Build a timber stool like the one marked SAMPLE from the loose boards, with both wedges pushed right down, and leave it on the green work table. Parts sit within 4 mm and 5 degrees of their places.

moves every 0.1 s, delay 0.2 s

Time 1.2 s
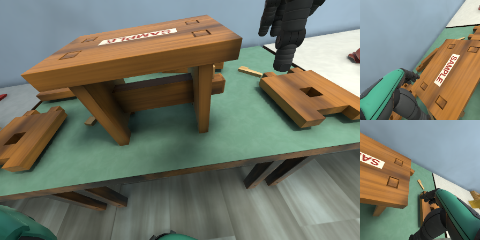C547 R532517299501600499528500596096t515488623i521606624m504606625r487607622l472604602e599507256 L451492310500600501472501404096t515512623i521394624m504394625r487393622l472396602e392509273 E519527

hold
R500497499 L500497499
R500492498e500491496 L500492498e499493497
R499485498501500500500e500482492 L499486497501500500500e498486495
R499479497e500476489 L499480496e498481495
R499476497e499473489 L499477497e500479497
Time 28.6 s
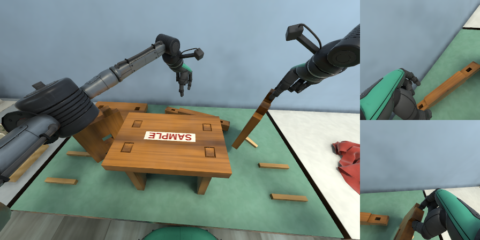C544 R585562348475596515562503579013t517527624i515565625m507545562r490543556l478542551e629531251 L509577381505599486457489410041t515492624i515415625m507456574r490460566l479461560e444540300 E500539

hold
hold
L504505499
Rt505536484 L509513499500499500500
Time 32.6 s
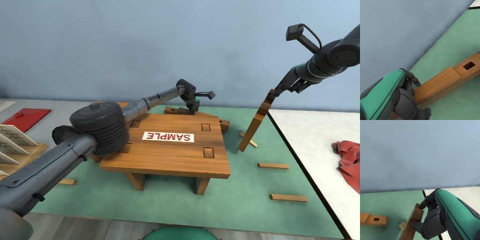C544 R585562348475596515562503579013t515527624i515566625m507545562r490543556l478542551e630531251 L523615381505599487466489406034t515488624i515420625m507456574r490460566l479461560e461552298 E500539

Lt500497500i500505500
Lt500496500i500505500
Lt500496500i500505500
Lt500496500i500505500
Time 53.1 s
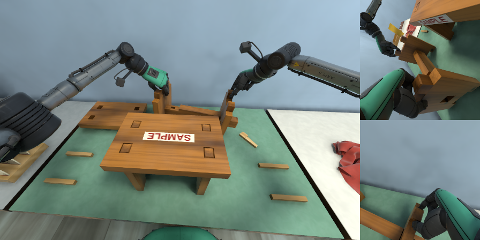C544 R558577372462592498524512596013t515527624i515566625m507545562r490543556l478542551e617535277 L482581380511591541404499528010t515471624i515436625m506455563r490457556l478458550e422545295 E500539

L501498499
hold
hold
R501504499 L500498500499499499500
R499503499 L499500500499498498500
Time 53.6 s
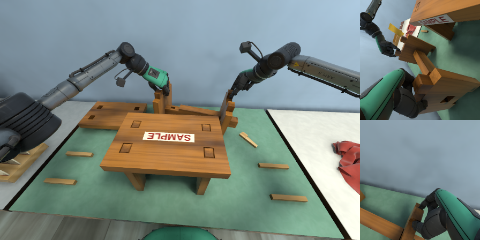C544 R558577372462592498524512596013t515527624i515566625m507545562r490543556l478542551e617535277 L483581380511591541404499528010t515471624i515436625m506455563r490457556l478458550e422545295 E500539

R497502499 L498502500499498498500
R495501500 L498503500500498498500
R495501500 L499502500500498498500e497500499
R496500499 L500503499e498499500
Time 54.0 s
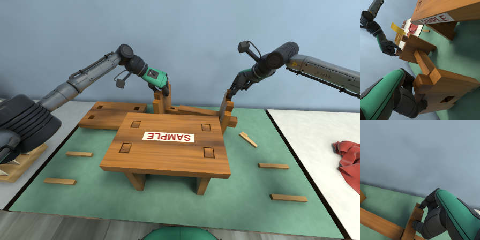C544 R557577373462592497524513596013t515527624i515566625m507545562r490543556l478542551e616535278 L482582380512591540403502525010t515471624i515437625m506455563r490457556l478458550e421547294 E500539

R498500499
hold
hold
R499501499500500500500t502519494i503483495
Rt500499500i500499500
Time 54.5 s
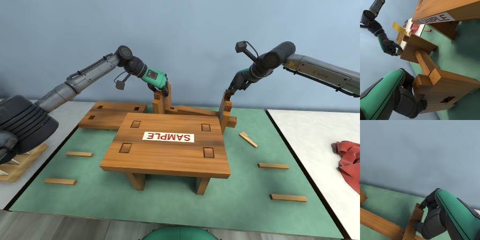C544 R556577373462593497524513596013t514528624i515566625m507545562r490543556l478542551e615535278 L482582380513591540403503524010t514471624i515436625m506455563r490457556l478458550e421546294 E500539

Ri500501500
Rt500498500i500501500
Rt500498500i500501500
R501500500t500497500i500501500 Lt505467486
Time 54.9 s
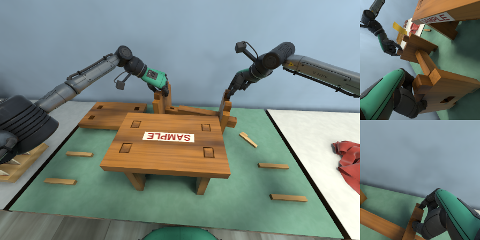C544 R555577373462593498524512596016t515526624i515569626m507545562r490543556l478542551e615535278 L482582380513591540403503524010t514471624i515436625m506455563r490457556l478458550e421546294 E500539

R505500498t500492500i500507499m500499504r500499504l500499503
R511501496t500489500i500513499m500498507
R514505490502500501500i500509500m500499508r500498507l501498506
R516510485504500502500i500503500m500500506l501499503
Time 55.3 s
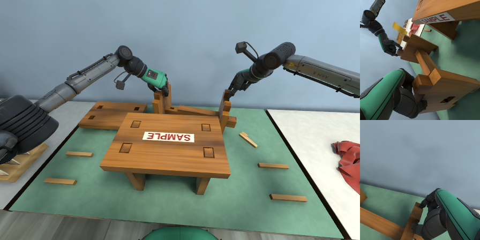C544 R556578372462593497524513596021t514522624i515572626m507545563r490543557l478541551e615535278 L482582380513591540403503524010t514471624i515436625m506455563r490457556l478458550e421546294 E500539

R512519479506500503500t501499500m500500505r500501503l500500503
R507525477507501503500r500500502l500500502
R502529478506501503500r500500502
R498531483505500502500
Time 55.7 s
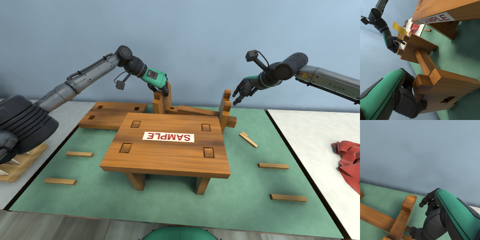C544 R562582366460592502524508597033t515514624i515580625m507543572r490541563l478540557e622537269 L481582380513591540403503524010t514471624i515436625m506455563r490457556l478458550e421546294 E500539

R494533490503500502500r500499501l501500501 L500503500
R491532497r500499501
R490527501
R489520503l500499501e494504511
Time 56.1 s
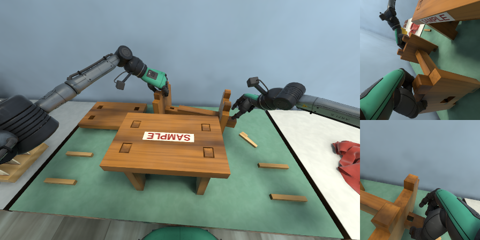C544 R561596359456589510525502597032t515514624i515580625m507543574r490541565l478540558e626541262 L481582380513591540403503524010t514471624i515436625m506455563r490457556l478458550e421546294 E500539

R487511504
R486504505
R485502505
R483500505
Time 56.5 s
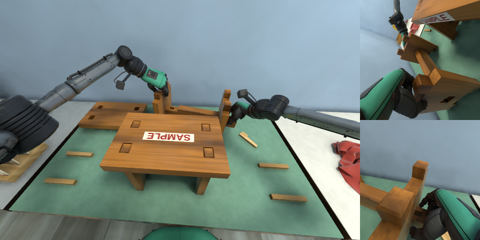C544 R556604360456589510524502597032t515514624i515580625m507543574r490540566l479539560e623543266 L482582380513591540403503524010t514471624i515436625m506455563r490457556l478458550e421546294 E500539

R482500505i501499500
R483500504
R482500504
R483500505t502501501i501499501
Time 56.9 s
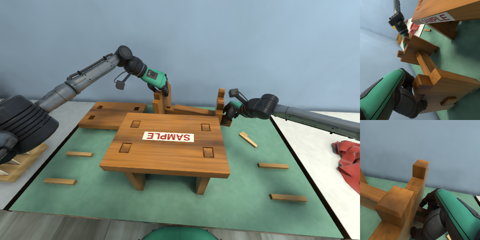C544 R550605362456589510525502597032t514514624i514580625m507543574r490540566l479539560e620545270 L481582380513591540403503524010t514471624i515436625m506455563r490457556l478458550e420546294 E500539

R483500505t503501501 L500502500
R484500504 L499502500t506466485
R486500503 L498501500
R488500503t503500500 L496501501
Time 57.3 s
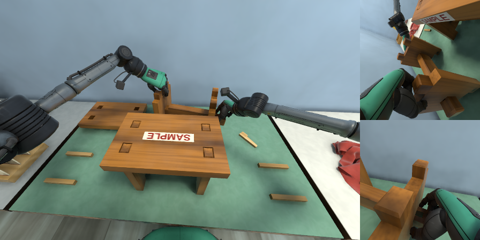C544 R544605364456589510525502597032t514514625i515579626m507543574r490540566l479539560e617546274 L481582381513591540403503524010t514471624i515437625m506455563r490457556l478458550e420546294 E500539

R491500502 L495500501
R493500502 L494499501
R494500501i501500500 L495498501
R494500501i501500499 L496498501
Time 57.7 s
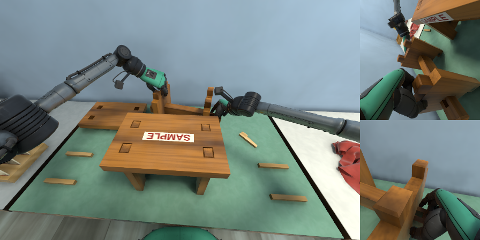C544 R539605365456589510525502597032t514514625i515579626m507543574r490540566l479539560e614547277 L480582381513591540403503525010t515471624i515436625m506455563r490457556l478458550e420546294 E500539

hold
Rt504501499
hold
hold
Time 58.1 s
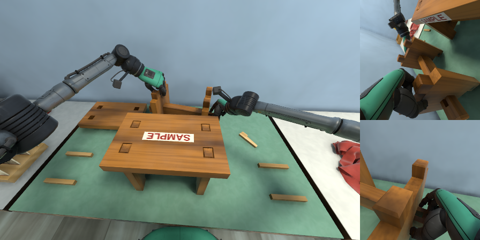C544 R538605365456589510525502597032t514514625i515579625m507543574r490540566l479539560e614547278 L479582381513591540403503525010t516471624i515437625m506455563r490457556l478458550e420546294 E500539

R499498499t504502500 L500500500t502482495i503518494
R500497498 L500499500t499500500i500501500
R503495498 L499498500t500501500i500499500
R506493498t503501501 L499496500t500501500i500499500
R509491498t501500501i499500501 L499493500t500501500i500499500
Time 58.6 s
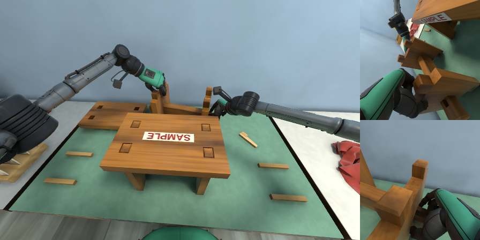C544 R538605365456589510524502597031t516515624i516579625m507543574r490540566l479539560e614547277 L479582381513591540403503525012t516472625i515435626m506455563r490457556l478458550e420546294 E500539

R511488497t498499500 L500489500t500503500i500499500
R513481496 L500482500t500508500i500492500m500502503r500502503l500501503
R513474495t498499500 L500475499t500511499i500487499m500501504r500503504
R514470495 L497471498498500501500t500508500i500491500m500502508r500500505l501502506
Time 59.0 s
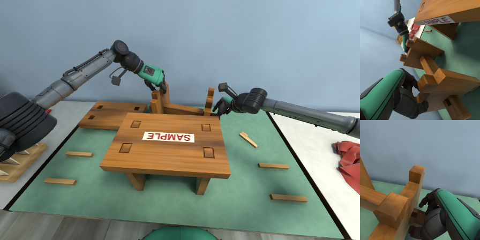C544 R542600364456589510525502597031t517515624i515579626m507543574r490540566l479539560e617545275 L479578381513591540403503525016t516475625i515432626m506455563r490457556l478458551e420545294 E500539

R513470493 L491470497496501501500i500497500m500500506r500500504l501501503
R510471488 L478475493491501503500m500500506r500500502
R506471484 L465484487486502505500r500500502l500500502
R503472481 L456499478482502506500r500500502e496487499
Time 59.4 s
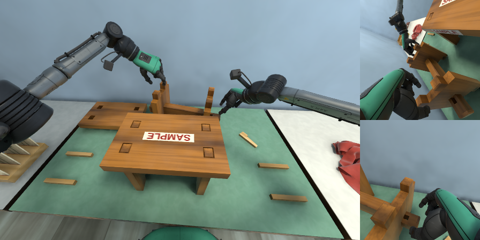C544 R548587361456589510525501597032t515514625i515579626m507543574r490540566l479539560e621541270 L476566380512592536403503526029t515484625i515422625m506457571r490459562l478460556e421539296 E500539

R501472479500499499500 L454514471480502507500m500500501r500500502
R501474478 L456528468481502507500r500500502l500500502
R501473478 L462538466482503506500
R500473478 L468543464483503506500r500501501l501500501
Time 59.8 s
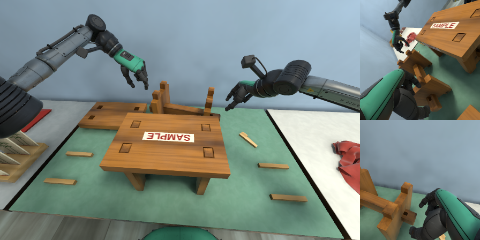C544 R550575353457590510524501597032t515514625i515579626m507543574r490540566l479539560e625537264 L458568369505599511404501528029t515484625i515422625m506457574r490459564l478460558e419535295 E500539

R500472479 L473546463484502506500r500501501
R501473479 L477550463484502505500e484520488
R501473478 L482551463484502505500e489519490
R500473478499500499500 L488552465484502506500e495521492
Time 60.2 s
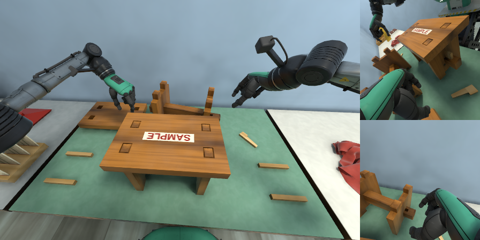C544 R550564343457590510524501597032t515514625i515579626m507543574r490540566l479539560e628534257 L444586353496599487405501531029t515484625i515422625m506457574r490460566l479460559e411543290 E500539

R501475479 L494552467484502506500e502522495
R501480484 L498548473487502504500e507521498
R501485489 L501541481491502503500e510517500
R500492494500499500500 L501529490495501502500
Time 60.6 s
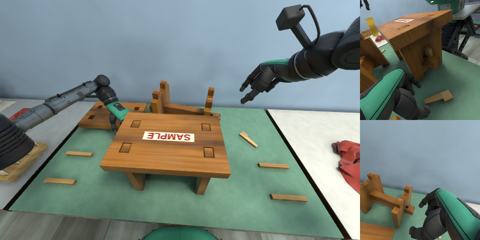C544 R551553334458590510525501597032t515514625i515579626m507543574r490540566l479539560e630531253 L440609337488593464406501534029t515484625i515422625m506457574r490460566l479460559e409552286 E500539

R500497498 L500518496498500501500
hold
L500502500
hold
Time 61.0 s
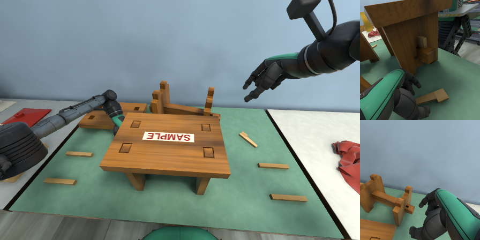C544 R551550332458590510524501597032t515514625i515579626m507543574r490540566l479539560e630530251 L440620333486590458406502535029t515484625i515422625m506457574r490460566l479460559e412557287 E500539

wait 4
R500500501
hold
hold
hold
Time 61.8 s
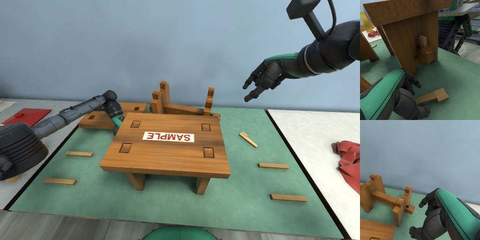C544 R551550332458590509524501597032t515514625i515579626m507543574r490540566l479539560e630530251 L440620333486590458406502535029t515484625i515422625m506457574r490460566l479460559e413558287 E500539

L500502500
L501505500
L501510500
L501513500500501501500
L501513500
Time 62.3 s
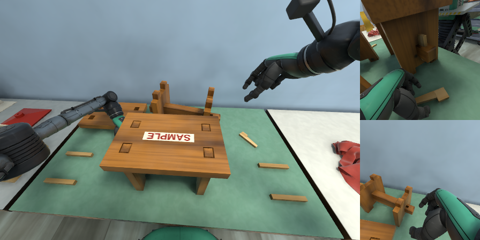C544 R551550332458590509524501597032t515514625i515579626m507543574r490540566l479539560e630530251 L440622333486590458406502535029t515484625i515422625m506457574r490460566l479460559e413558287 E500539

L501512500501500501500
L500509500
L500506500t499499500
hold
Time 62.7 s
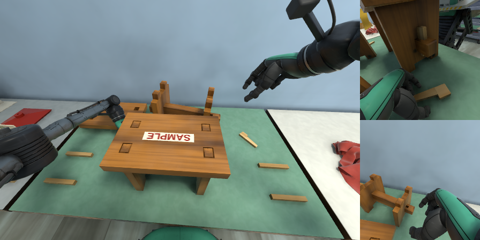C544 R551550332458590510524501597032t515514625i515579626m507543574r490540566l479539560e630530251 L441627334485590459406501535029t516484625i516423625m506457574r490460566l479460559e416560288 E500539

R499501501
Lt498498500
Li498499500
Lt498496500i499502500
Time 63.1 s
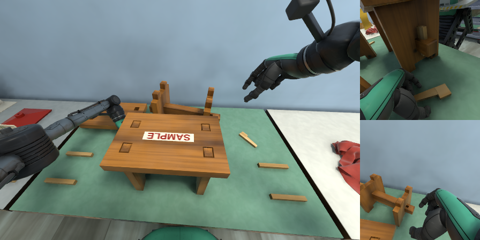C544 R551550332458590510524501597032t515514625i515579626m507543574r490540566l479539560e630530251 L441627334485590459406501535030t517485625i516423625m506457574r490460566l479460559e417560288 E500539

Lt498494500i499504500
L499505499
L499504499i499505500
L499503499t498494500
L499502500i499505500
Lt499494500i500506500
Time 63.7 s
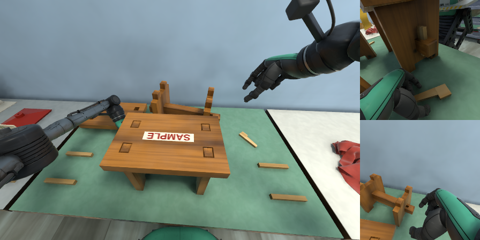C544 R551550332458590510524501597032t515514625i515579626m507543574r490540566l479539560e630530251 L441627334485590459407501535026t516482625i516424626m506457574r490460566l479460559e416560288 E500539

L499501500t499493499i500506499
Lt499493499i500507499
Lt499494500i500506500
hold
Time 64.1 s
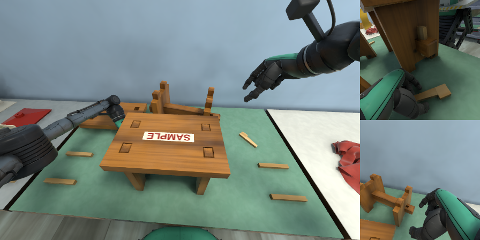C544 R551550332458590509524501597032t515514625i515579626m507543574r490540566l479539560e630530251 L441627334485590459406500535017t516476625i515429625m506457574r490460566l479460559e416560288 E500539

Lt499495500i500504500
Lt499494500i500506500
Lt499493499i500506500
Lt499493499i500506500
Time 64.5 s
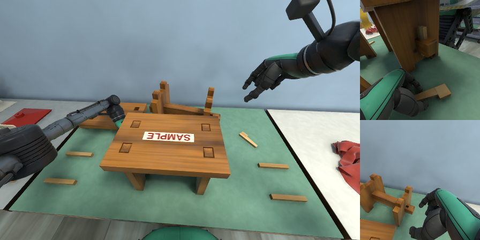C544 R551550332458590510524501597032t515514625i515579626m507543574r490540566l479539560e630530251 L441627334485590459406500535009t516471625i516435626m506457574r490460566l479460559e416560288 E500539

Lt498493499i500507499
Lt499498499i500504499
Lt500494498i501508498m500500499r500500499l500500499
Lt501489496i502511496m500500497r500500497l500500497
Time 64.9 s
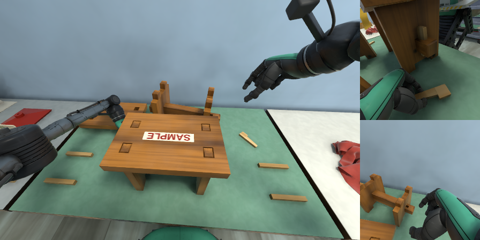C544 R551550332458590510524501597032t515514625i515579626m507543574r490540566l479539560e630530251 L441626334485590459406500535003t515466625i515438626m506457574r490460566l479460559e416560288 E500539

Lt501488496i502512496
L499500500t501486496i502514495m500500497r500500497l501500497
L499496499t502481493i503519493m500500497r500500497
L499491500t502484494i503517494m500500497l501499498
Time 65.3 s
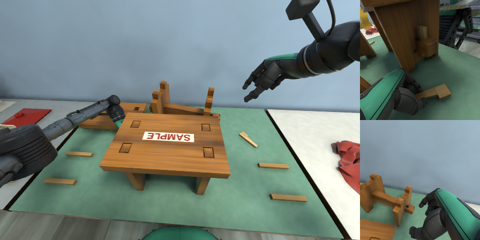C544 R551550332458590509524501597032t515514625i515579626m507543574r490540566l479539560e630530251 L441627334485590459406500535002t516465624i516439626m506457571r490460563l479460557e416560288 E500539

R499499500500501500500 L500482500t501490497i502511497m500500497r500500497l500500498
R497500500499502502500 L500473500499498499500t500492498i501509497m500500497l500500498
R490500499497506506500 L498463501498493499500m500500497r500499497l500500498
R483501498495511510500 L496455503498489498500t501491497m500500497l500499498e481483494
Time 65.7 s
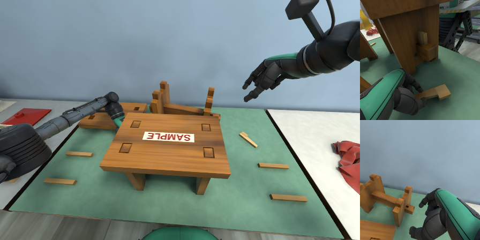C544 R551550332457590510525501597032t515514625i515579626m507543574r490540566l479539560e630530251 L441621333485590459406500535002t516465624i516439626m506456568r490460560l479460554e414559287 E500539

R476502497493515513500 L495448504497484497500t501489497m500500497e478480492
R472502498491517516500e492495521 L495444505496481497500t502487496i502511496m500499498r500499499l500499499
R470502498490519517500 L498442506496478496500t501486495i502514495l500499499
R470502498491519518500 L502442508496477496500t502484494i503516494m500499499r500499499
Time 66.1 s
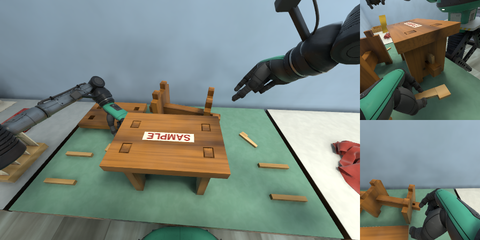C544 R542550331445583511540515590032t515514625i515579626m507543574r490540566l479539560e628530256 L439600334496589454401504517003t516466624i515439625m506456564r490459557l478459552e406552284 E500539

R470503498491519518500 L506446509496476496500t502482494i503518494r499499499
R470502499491519518500 L510450510496475496500t502481493i504519493r499499499
R469502500490519517500 L513455510495474496500e486489489
R469503500490519517500 L516460511495474495500e486489487
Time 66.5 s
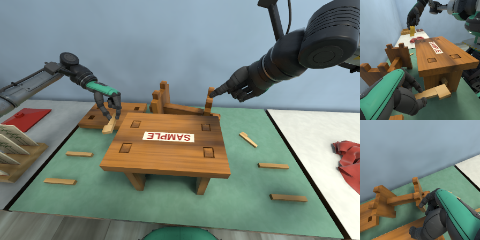C544 R527551331428566520558543569032t515514625i515579626m507543574r490540566l479539560e622529269 L442573338520585452403510477002t516465624i516440626m506455563r490458556l478458551e396545277 E500539

R469503501491519518500 L519467511496475495500i501520492r500499500
R469502501491519518500 L522473510496475496500
R469502501490519518500 L524479509496474496500
R469503502490519518500e478501522 L524485509496474495500
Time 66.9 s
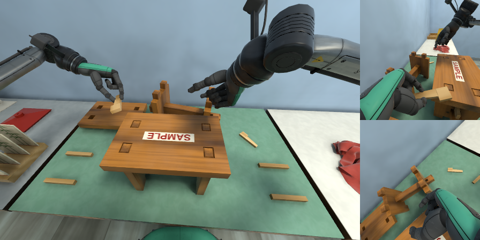C544 R515551331421553531561564547032t515514625i515579626m507543574r490540566l479539560e616529277 L450559342540581457417513446002t515465624i518440626m506455563r490457556l478458551e392541273 E500539

R468502503491519518500 L524492508496474495500
R468501503491520517500 L525498506496474496500t504481493
R469502503491519517500 L524503504497475497500
R472502504492517516500 L521506503497477497500
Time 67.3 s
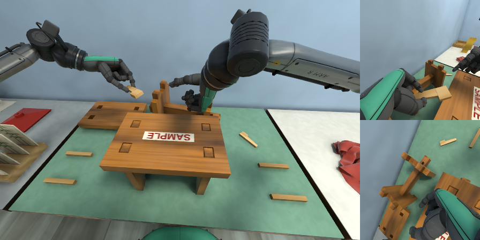C544 R499552333421536550549586516032t515514625i515579626m507543574r490540566l479539560e603530289 L462553347561574473448512415002t516465624i517440626m506455563r490457556l478458551e386540265 E500539

R479501503494513512500 L516507502498483497500e494494490
R487500501496508507500 L510505500499489498500
R494500501498504504500 L505502499t502487496i501514495
L502501500500498500500t502492498i500509497r500500499
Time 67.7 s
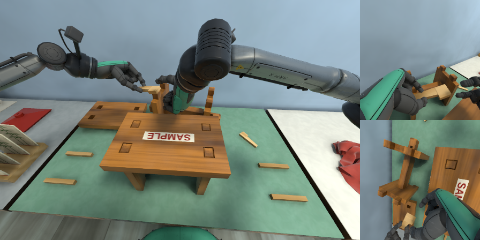C544 R490552334427529562536593499032t515514625i515579626m507543574r490540566l479539560e595533294 L469555349569571487471511405002t517465624i517440626m506455563r490457556l478458551e384539262 E500539

Lt501492498
L500500500
Li501508497
hold
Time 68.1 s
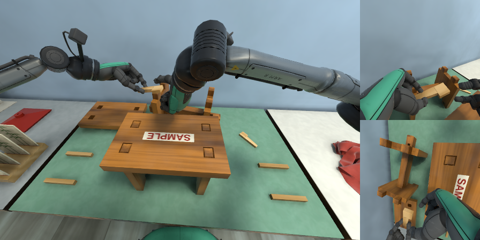C544 R489552335428528563534594497032t515514625i515579626m507543574r490540566l479539560e593533295 L470556349570571489474510404003t518466625i516440625m506455563r490457556l478458551e384538261 E500539

hold
L499500499
hold
hold
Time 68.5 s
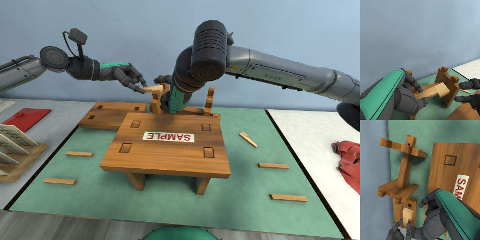C544 R489552335427528563534594497032t515514625i515579626m507543574r490540566l479539560e594533295 L470556349569571489474510404003t518466625i516440625m506455563r490457556l478458551e384538261 E500539

hold
R499501504500498501500
R497503509501496502500 Lt499491497
R495506515501495504500
R493508519501493506500
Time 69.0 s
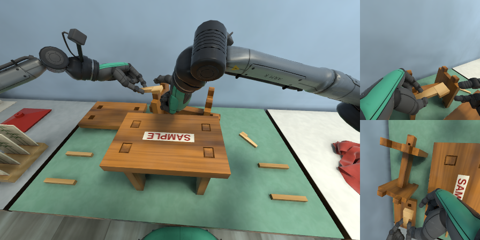C544 R489553336426527562533594498032t515514625i515579626m507543574r490540566l479539560e594534295 L470556349569571489474510404003t518466625i516440625m506455563r490457556l478458551e384538261 E500539

R494507516501494505500
R496504511501496504500
R498502505
hold
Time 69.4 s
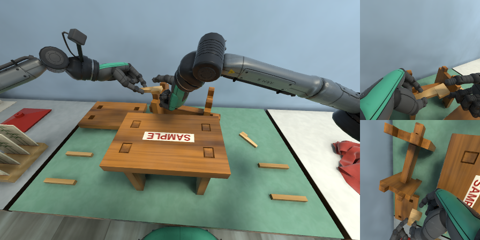C544 R486555342420522556527596501032t515514625i515579626m507543574r490540566l479539560e595538294 L470556349569571489474510404003t517466624i515439625m506455563r490457556l478458551e384538261 E500539

hold
Rt499503500i500496500
Rt499505500i500494500
Rt500505500i500494500
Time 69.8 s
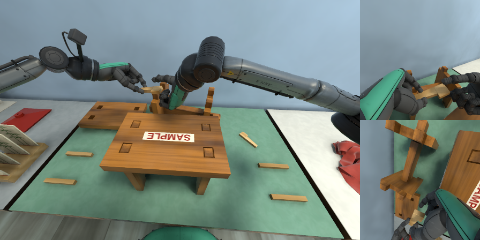C544 R485556343419520555525597502032t515514625i515579626m507543574r490540566l479539560e595539294 L470556349569571489474510404003t517466624i515439625m506455563r490457556l478458551e384538261 E500539

Rt500505500i500493500
Rt500505500i500492500
Rt500504500i500492500
Rt500505500i500492500
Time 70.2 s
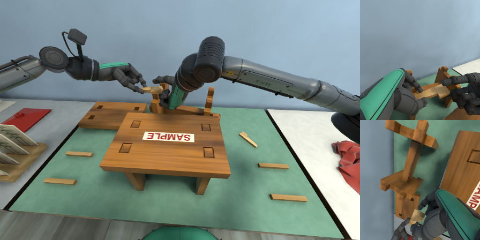C544 R485556343419520555525597502022t515520625i515571626m507543574r490540566l479539560e595539294 L470556349569571489474510404003t517466624i515439625m506455563r490457556l478458551e384538261 E500539

Rt500505500i501492500
Rt500505500i501492500
Rt500506500i501492500
Rt500506500i501492499
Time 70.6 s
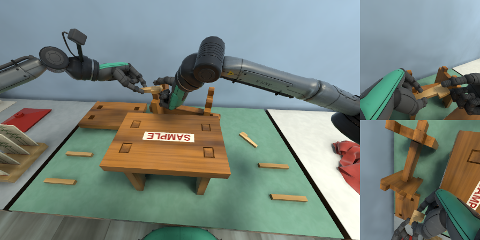C544 R485556343419520555525597502011t515526625i516561626m507543574r490540566l479539560e595539294 L470556349569571489474510404003t517466624i515439625m506455563r490457556l478458551e384538261 E500539

Rt500506500i501493499
Rt500502499
Rt501512496i502486495m500500499r500500499l500501499
Rt502522492i504476490m500500497r500500497l501500497
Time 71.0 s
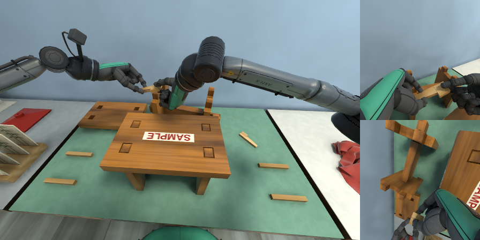C544 R485556343419520555525597502003t515531625i516555626m507543574r490540566l479539560e595539294 L470556349569571489474510404003t517466624i515439625m506455563r490457556l478458551e384538261 E500539

Rt503530488i506471485l501500497
Rt503529488m500500497r500500497l501500497
Rt504529488i506471485m500500497r500500497l501500497
R500499500500499500500m500500497r500500497
